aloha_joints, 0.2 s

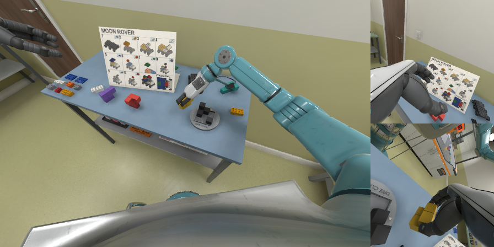R joints 62 29 -50 85 91 -77 -90, 528 -79 121, 37 25 -90, -54 84 1, 50, tips 15 12 125, 21 77 126, 4 77 126. L joints 103 81 -77 121 74 -48 96, 528 274 372, 37 -72 -58, -89 -45 0, 69, tips 15 -5 124, 21 -88 125, 4 -89 126. Torso joints 304. Base. Camera 139 -11 527, 55 -8 -83, -15 -99 0
[1.794, 1.410, -1.345, 2.117, 1.293, -0.834, 1.671, 0.71, 0.015, -0.005, 0.124, 0.021, -0.088, 0.125, 0.004, -0.089, 0.126, 1.086, 0.500, -0.864, 1.485, 1.591, -1.349, -1.575, 0.52, 0.015, 0.012, 0.125, 0.021, 0.077, 0.126, 0.004, 0.077, 0.126, 0.304, 0.000, 0.000, 0.000]

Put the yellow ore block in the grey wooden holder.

[1.794, 1.410, -1.345, 2.117, 1.294, -0.834, 1.671, 0.72, 0.015, -0.004, 0.124, 0.021, -0.088, 0.125, 0.004, -0.089, 0.126, 1.130, 0.495, -0.880, 1.476, 1.571, -1.388, -1.399, 0.37, 0.016, 0.030, 0.122, 0.021, 0.066, 0.124, 0.004, 0.069, 0.124, 0.304, 0.000, 0.000, 0.000]
